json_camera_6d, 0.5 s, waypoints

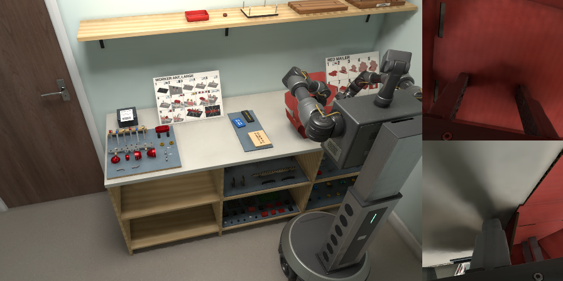R 819 -200 2057, -63 75 21, 47 58 -66, 0. L 622 -72 1925, 0 75 66, 97 -16 18, 59. Base. Camera 2037, 0 -75 -66
{"right": {"position": [0.819, -0.200, 2.057], "rotation": [0.622, 0.314, 0.718, 0.470, 0.583, -0.663], "gripper": 0.000}, "left": {"position": [0.622, -0.072, 1.925], "rotation": [-0.243, -0.643, 0.726, 0.970, -0.163, 0.180], "gripper": 0.059}, "base": [0.000, 0.000, 0.000]}

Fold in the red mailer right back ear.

{"right": {"position": [0.815, -0.199, 2.050], "rotation": [0.626, 0.319, 0.712, 0.462, 0.584, -0.668], "gripper": 0.000}, "left": {"position": [0.622, -0.066, 1.930], "rotation": [-0.243, -0.643, 0.726, 0.970, -0.165, 0.178], "gripper": 0.060}, "base": [0.000, 0.000, 0.000]}
